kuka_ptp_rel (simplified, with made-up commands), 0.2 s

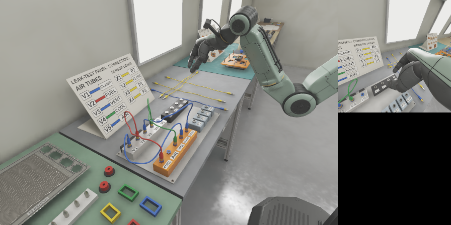R joints -18 30 115 -29 -102 59, 704 112 1143, 39 24 -89, 63 -77 7, 17, tips 20 31 149, 20 81 150, 8 52 90, -13 49 79. Torso joints 692. Base. Camera 374 808 1410, 45 -70 -55, -85 -53 -2

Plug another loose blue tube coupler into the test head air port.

PTP_REL {A1 -0.13, A2 -4.46, A3 5.30, A4 -6.81, A5 -1.19, A6 2.81}
